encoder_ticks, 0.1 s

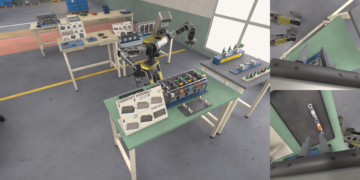R joints 81 132 -93 114 -88 79 -69, 133 -564 123, 0 0 -100, -78 63 0, 24. L joints 123 49 -100 115 -64 94 -14, 363 179 292, 0 0 -100, 98 18 0, 34. Torso joints 415. Base. Camera 828 -1565 1042, -46 63 -62, 82 57 -3
2974,3545,995,3344,1041,2951,1266,24,3449,2603,909,3361,1319,3122,1892,34,415,0,0,2048

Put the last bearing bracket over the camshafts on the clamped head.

2988,3569,894,3315,1009,2872,1076,24,3449,2603,909,3362,1319,3121,1892,34,416,0,0,2048
